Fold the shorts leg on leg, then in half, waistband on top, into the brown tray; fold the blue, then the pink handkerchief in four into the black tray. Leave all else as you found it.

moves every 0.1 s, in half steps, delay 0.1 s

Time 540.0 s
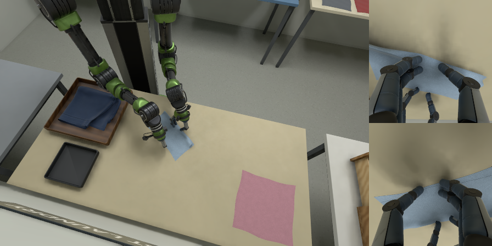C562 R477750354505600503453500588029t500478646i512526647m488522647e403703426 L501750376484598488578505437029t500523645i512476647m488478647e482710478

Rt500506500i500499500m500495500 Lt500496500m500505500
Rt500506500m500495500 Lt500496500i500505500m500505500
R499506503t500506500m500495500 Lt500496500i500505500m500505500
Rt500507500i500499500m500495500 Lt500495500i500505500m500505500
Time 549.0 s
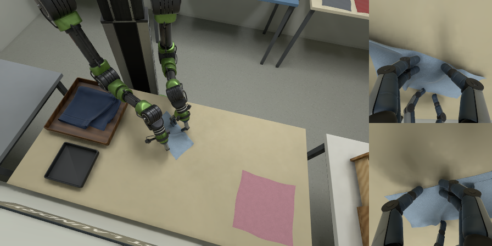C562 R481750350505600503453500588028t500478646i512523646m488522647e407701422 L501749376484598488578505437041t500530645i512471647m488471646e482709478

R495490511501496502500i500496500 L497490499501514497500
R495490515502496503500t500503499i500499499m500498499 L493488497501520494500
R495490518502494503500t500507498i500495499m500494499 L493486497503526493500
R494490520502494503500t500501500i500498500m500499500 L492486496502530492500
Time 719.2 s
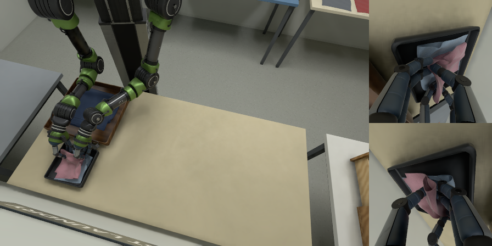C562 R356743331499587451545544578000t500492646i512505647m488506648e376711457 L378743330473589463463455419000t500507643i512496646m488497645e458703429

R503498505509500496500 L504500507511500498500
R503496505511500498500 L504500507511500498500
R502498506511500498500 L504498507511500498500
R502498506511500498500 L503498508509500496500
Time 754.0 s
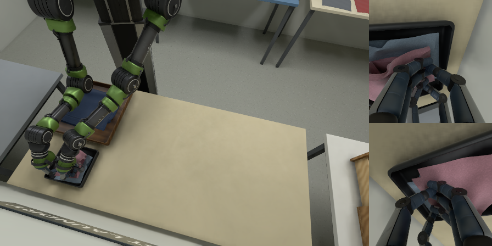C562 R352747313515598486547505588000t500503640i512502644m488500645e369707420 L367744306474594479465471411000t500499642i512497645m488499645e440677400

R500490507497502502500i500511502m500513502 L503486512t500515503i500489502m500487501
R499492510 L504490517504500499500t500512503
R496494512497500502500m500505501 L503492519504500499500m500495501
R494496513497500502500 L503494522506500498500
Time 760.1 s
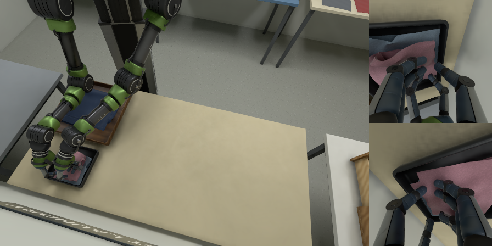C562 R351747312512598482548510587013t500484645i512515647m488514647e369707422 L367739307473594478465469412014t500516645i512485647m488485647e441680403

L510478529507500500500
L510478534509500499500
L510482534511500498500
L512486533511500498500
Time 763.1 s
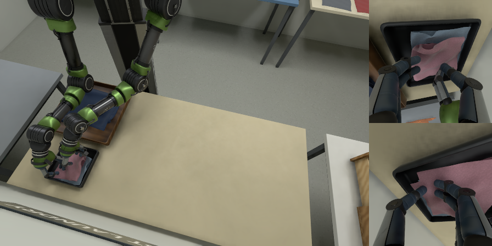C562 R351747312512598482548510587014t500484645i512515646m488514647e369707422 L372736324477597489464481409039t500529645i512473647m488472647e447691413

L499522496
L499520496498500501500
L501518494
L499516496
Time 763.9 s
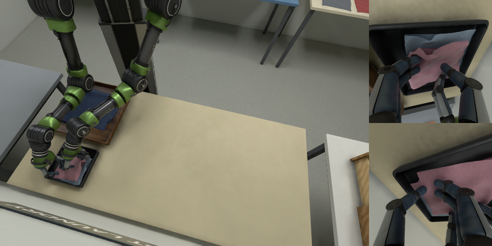C562 R351747312512598482548510587014t500484645i512515647m488514647e369707422 L372743322477596488464480409039t500529645i512473647m488472647e446690412

L500506500
hold
hold
L501500502
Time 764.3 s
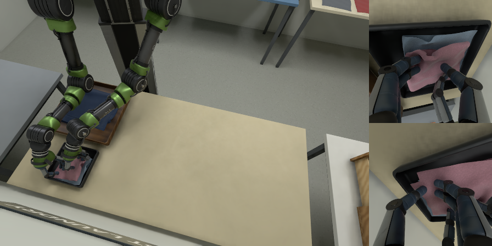C562 R351747312512598482548510587014t500484645i512515647m488514647e369707422 L371744321477596488464480409039t500529645i512473647m488472647e446689411

hold
hold
Li500499500
hold
hold
R501500502
hold
L501500502
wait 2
L502498503
L505498504
L506498506
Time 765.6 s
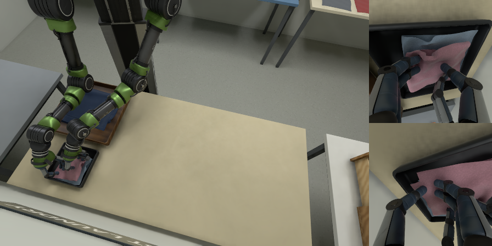C562 R350747312512598482548510587014t500484645i512515647m488514647e369707422 L371744321476596488464480409040t500529645i512472647m488472647e446689411

L506500506
L506500506
L507500507
L508500509
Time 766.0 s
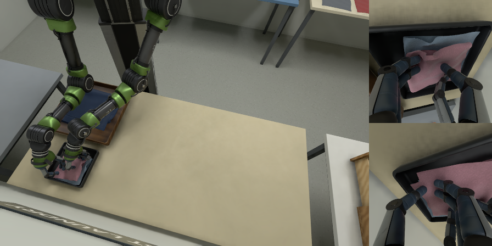C562 R350747313512598482548510587014t500484645i512515647m488514647e369707422 L372745322476596488464480409039t500529645i512472647m488472647e446690412

L510500508
L510502508
Ri500500499 L510502508
L508502509i500500499
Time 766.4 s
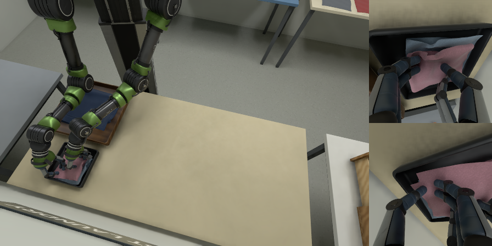C562 R350747313512598482548510587014t500484645i512515647m488514647e369707422 L373745323476596488464480409039t500529645i512472647m488472647e448691413

Ri500501500 L508500509
L508500509
L508500509i500498500
L510500508i500498501
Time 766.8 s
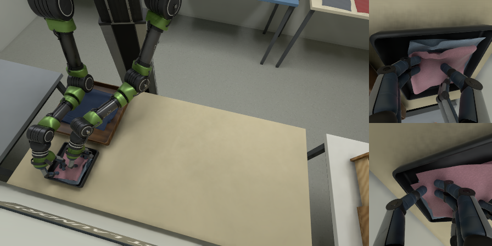C562 R350747312512598482548510587014t500484645i512515646m488514647e369707422 L374745324476596488464480409039t500529645i512473646m488472647e449693414

L510502508
L509500506
Ri500500501 L507500507
R503500501 L507500507
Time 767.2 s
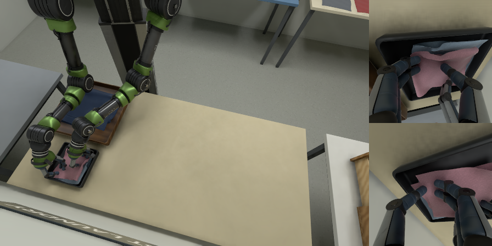C562 R351747312512598482548510587014t500484645i512515646m488514647e369707422 L375746325476596488464480409039t500529645i512472646m488472647e450694415

Li500498501
L506502506
R501498502
hold
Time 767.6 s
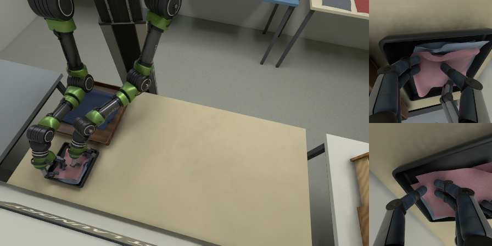C562 R351747312512598482548510587014t500484645i512515647m488514647e369707422 L376746326476596488464480409039t500529645i512472647m488472647e450694416

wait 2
R501498502 L502496503i500498500
R502494503 L501494502
R502490503 L501490502
R502486503 L501486502
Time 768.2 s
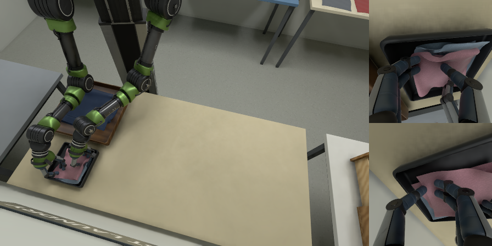C562 R351747313512598482548510587014t500484645i512515647m488514647e369707422 L376746326477596488464480409040t500529645i512472647m488472647e451695416

R501482502499498503500 L501480502
R502478503 L501478502i500499500
R503474505 L501476502i500501500
R503470508 L503472501
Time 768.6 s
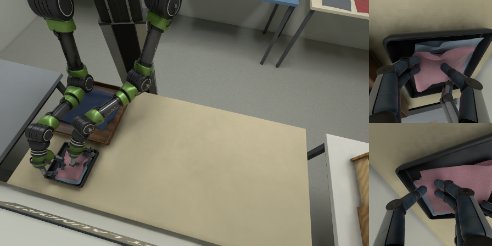C562 R351744313512598482547511588014t500484645i512515647m488514647e369707422 L376743326477596488464480409040t500529645i512471647m488472647e450695416

R502466513499500503500 L505468504499498498500
R501460516 L506464506501498497500
R502460521499500503500 L504462507
R501458523499500503500 L506462506501500497500
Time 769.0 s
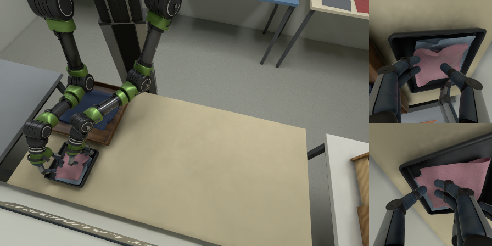C562 R351739315510598482547512588014t500484645i512515647m488514647e369708422 L377738326477597488465480409040t500529645i512472647m488472647e450695416

R502462528498500504500 L507464507501500497500
R501462531 L509466511502500496500
R501464538498500504500 L512466514
R500464543 L513466516
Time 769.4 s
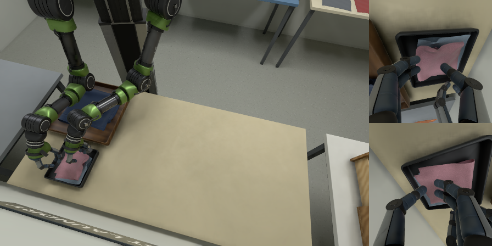C562 R350733319509598480547513587014t500484645i512515647m488514647e370708425 L378733327479597488464481408040t500529645i512472647m488472647e450694416

R502466547498500504500 L513466516501500497500
R501470545 L513468516
R501476538 L510474515
R502484528499500503500 L508482512
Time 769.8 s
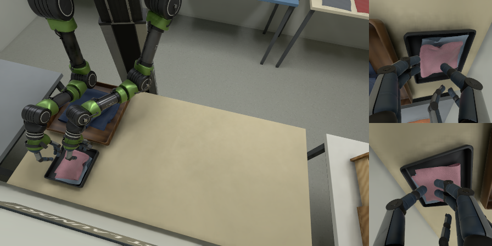C562 R350727326507598479546515587014t500484645i512515647m488514647e371709430 L380727329480597488464482408040t500529645i512472647m488472647e451695417

R501490516
hold
hold
hold
hold
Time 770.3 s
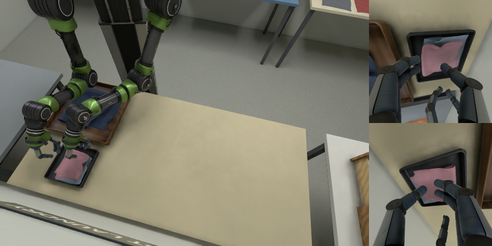C562 R350726328506598479546516587014t500484645i512515647m488514647e371710432 L380726330480597489464482408040t500529645i512472647m488472647e451696418

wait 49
R502496503500502500500t500491500i500508499m500509500 L505496504t500508500i500492500m500491500
R501492504t500483500i500516499m500517500 L505492504t500517500i500484500m500483500
R500490507498502501500t500477500i500523500m500524500 L509490506500498500500t500524500i500477500m500476500
R498486508498504501500t500474500i500527500m500527500 L510486508497498499500t500526500i500474500m500474500
R498484508497504502500t500473500i500528500m500527500 L511484509t500527500i500475500m500475500
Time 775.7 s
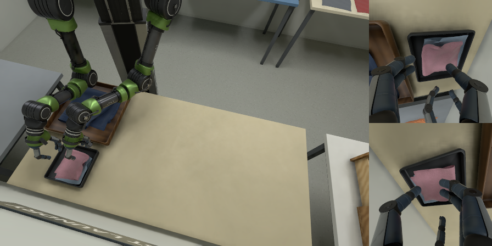C562 R350725328506598479547516587044t500469646i512529647m488529647e371710432 L381725331481597489464482408070t500544646i512458647m488457647e451696418

R497482509497506502500t500474500i500527500m500527500 L512482511496498501500t500522500i500480500m500481500
R498478511498506504500t500474499i500527499m500527499 L515478512496496501500i500487499m500488499
R496476512498506504500t500485500i500518499m500518499 L518476512496496501500i500492499m500492499
R497474514498506504500t500490499i500510499m500510499 L518474512496496501500
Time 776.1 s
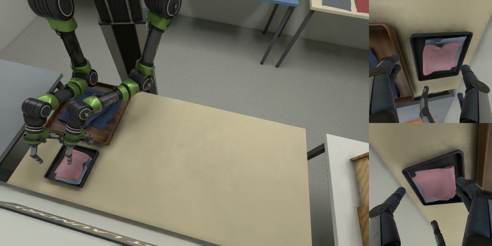C562 R349723330504597477549518585112t500435646i512564647m488564648e371710433 L382723332481597486466480408126t500574646i512430647m488430647e452697419

R497474514498508504500 L519474514496496501500
R497472514498508504500t500497500 L519474514496496501500
R496472512498508504500 L519474514496496501500
R496472512498506504500 L518474512496496501500
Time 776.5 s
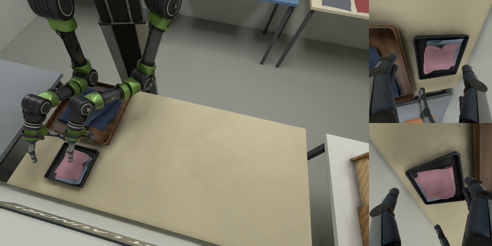C562 R348719331501597476552520583126t500425645i512574646m488574646e372710434 L385719334481597484468478408126t500575646i512426646m488426646e454698421

R494474513498506504500 L519474514494496499500
R494474513498508504500 L519474514494496499500
R495474515498508504500 L519474514496496501500
R497474514498508504500 L518474512496496501500
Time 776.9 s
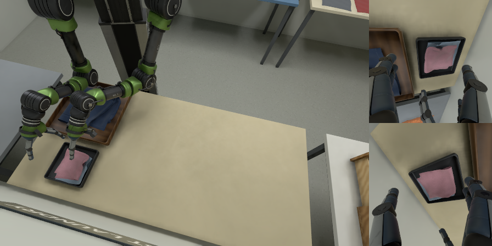C562 R347715333498597475555522581126t500425645i512574646m488574646e372710434 L388715335481596480470475408126t500575646i512426646m488426646e455700423

R496474512498506504500 L519474514496496501500
R496474512498508504500 L519474514494496502500
R494474513 L519474514494496502500
R495472515498508504500 L519474514496496501500
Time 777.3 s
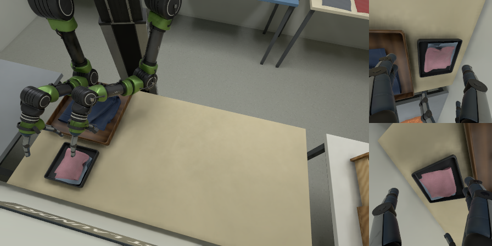C562 R346711335495596474558524578126t500425645i512574646m488574646e372710434 L391711337481596477472473408126t500575646i512426646m488426646e456701425

R495472515498508504500 L519472514494496499500
R497474514498508504500 L519474514494496499500
R496474512498508504500 L518474512494496499500
R496474512 L519476514496496501500
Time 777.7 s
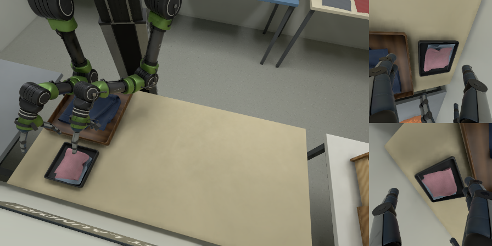C562 R345707337492596473561526575126t500425645i512574646m488574646e372710433 L393706339482595474474470408126t500575646i512426646m488426646e457702427

R496472512498506504500 L519474514496496501500
R495474515498508504500 L519474514496496501500
R495474515498508504500 L518472512496496501500
R497474514498508504500 L519474514496496501500
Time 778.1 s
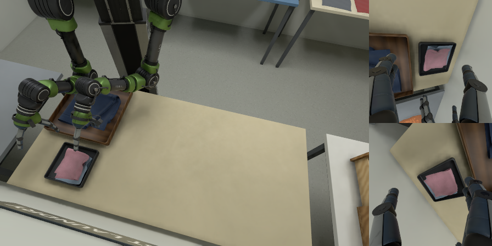C562 R344703339489595472563528572126t500425645i512574646m488574646e372710432 L396703341482594471476467409126t500575646i512426646m488426646e458703428

R496474512498508504500 L519474514496496501500
R496474512 L519474514493496500500
R494474513498506504500 L519474514
R495472515498508504500 L519474514496496501500
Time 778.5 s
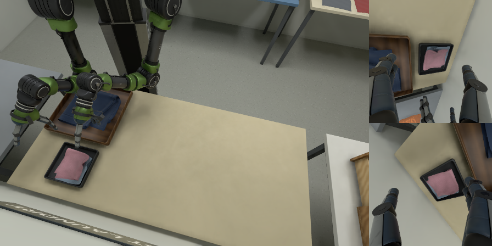C562 R343699340486595471565531569126t500425645i512574646m488574646e372710431 L399698343483593468479465409126t500575646i512426646m488426646e459703429

R497474514498508504500 L519474514496496501500
R496474512498508504500 L518476512496496501500
R498478511 L515478512496496501500
R498480511499506503500 L514480510496498501500
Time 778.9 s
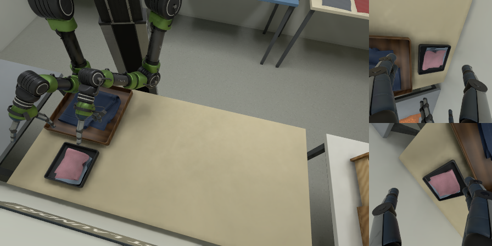C562 R342695342483594471568533566126t500425645i512574646m488574646e372710430 L402695344483592465480462410126t500575646i512426646m488426646e460704430

R498484508 L511484509496498501500
R498486508498504501500 L510486508497498499500
R499488506 L509490506
R501492504498502501500
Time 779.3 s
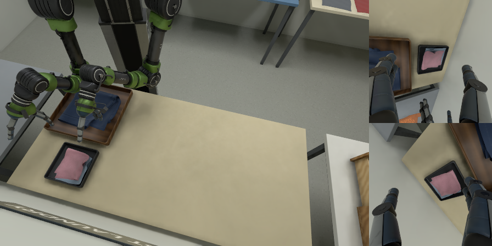C562 R341692343482594471569534564126t500425645i512574646m488574646e372709429 L403692346483591463482460410126t500575646i512426646m488426646e460704431

hold
hold
hold
hold
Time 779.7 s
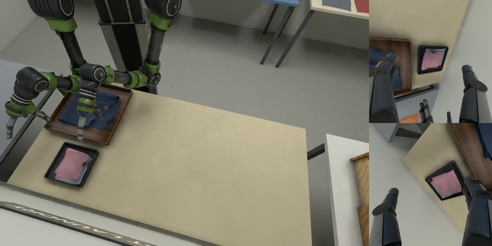C562 R341691344481594470569534563126t500425645i512574646m488574646e372709429 L404691346484591463482460410126t500575646i512426646m488426646e460704431

hold
hold
hold
hold
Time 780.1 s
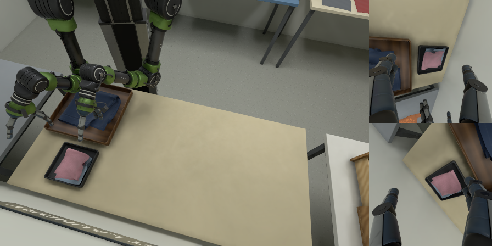C562 R341691344481594470569534563126t500425645i512574646m488574646e372709429 L404691346484591463482460410126t500575646i512426646m488426646e460704431

hold
hold
